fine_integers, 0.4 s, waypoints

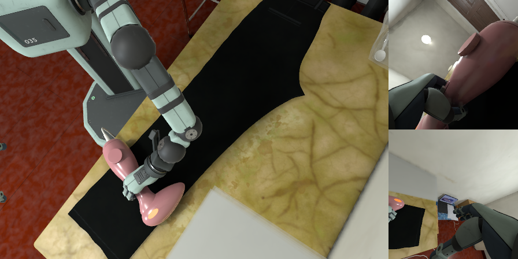R 563 22 381, 0 0 -100, 100 0 0, 81, tips 13 -10 103, 18 89 104, 3 90 105, -11 90 102. L 569 167 34, 13 -30 -94, -37 87 -33, 26, tips 14 -15 104, 15 -54 105, 4 -53 105, -10 -54 102. Camera 741 420 856, -35 -6 -93, 18 98 -13
56291,2191,38081,-22200,-22226,58,8060,1251,-1033,10330,1776,8897,10428,329,8961,10529,-1056,8988,10218,56881,16668,3420,-6094,29664,-5020,2554,1361,-1501,10355,1537,-5365,10491,386,-5266,10503,-1041,-5394,10223

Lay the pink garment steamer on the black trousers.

56196,2132,38146,-22204,-22224,22,8060,1251,-1032,10330,1776,8896,10428,329,8961,10529,-1056,8988,10219,55788,18015,8314,-6086,29636,-5020,1041,1510,-4533,9434,1659,-3394,9772,417,-4214,10025,-962,-4791,10043
